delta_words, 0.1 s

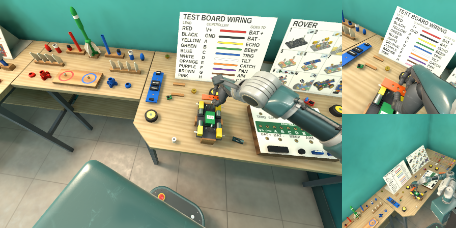R 168 473 362, -28 96 4, 13 0 99, 9, tips 18 30 107, 18 62 108, 6 45 63, -10 43 56, -22 41 51. Base. Head 28 58. Camera 1353, 0 85 52, 100 0 0

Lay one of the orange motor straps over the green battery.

R down 4 near 1 tipaway 0 close 9t500504498i501493496m500500500r500500500l501500500 B500500500
